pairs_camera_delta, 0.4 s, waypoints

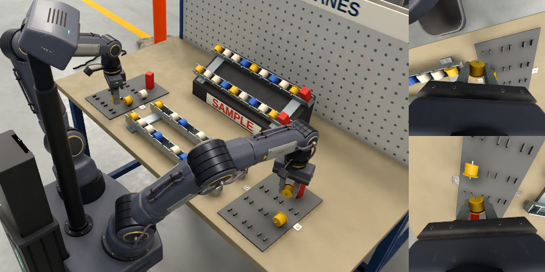R 256 168 1267, -4 76 64, -87 -34 35, 31. L -341 -145 1597, -4 76 65, -40 -61 68, 31. Base. Camera 1025, 4 -76 -65

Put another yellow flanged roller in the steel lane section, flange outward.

R: position x=-79 y=-29 z=+20 rotation rx=+2.0 ry=-37.3 rz=-31.5 grip=-31 | L: position x=+66 y=+37 z=-49 rotation rx=-2.2 ry=+37.1 rz=+31.8 grip=-10 | base forward=+0 left=+0 turn_left=+0.0
